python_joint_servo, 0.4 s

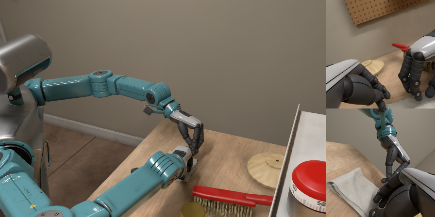R joints 133 73 -117 109 -62 29 154, 587 -253 23, 25 27 -93, 63 68 37, 12, tips 15 33 124, 21 60 125, 4 60 125. L joints 109 -2 -84 60 86 -38 32, 642 -197 46, -7 -49 -87, -77 57 -26, 0, tips 13 -56 121, 21 -49 125, 5 -39 120. Torso joints 133. Camera 330 -940 642, 25 84 -48, 95 -31 -5
right.servo_j([2.320, 1.268, -2.034, 1.903, -1.074, 0.510, 2.682])
right.gripper.move(0.012)
right.move_thumb(0.015, 0.033, 0.124)
right.move_index(0.021, 0.060, 0.125)
right.move_middle(0.004, 0.060, 0.125)
left.servo_j([1.899, -0.041, -1.470, 1.042, 1.506, -0.660, 0.554])
left.gripper.move(0.000)
left.move_thumb(0.013, -0.056, 0.121)
left.move_index(0.021, -0.049, 0.125)
left.move_middle(0.005, -0.039, 0.120)
torso.move(0.133)

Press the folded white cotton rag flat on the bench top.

right.servo_j([2.338, 1.269, -2.024, 1.901, -1.074, 0.533, 2.698])
right.gripper.move(0.017)
right.move_thumb(0.015, 0.028, 0.125)
left.servo_j([1.932, 0.094, -1.449, 1.217, 1.492, -0.704, 0.617])
left.move_thumb(0.015, -0.044, 0.124)
left.move_index(0.021, -0.050, 0.125)
left.move_middle(0.004, -0.050, 0.125)
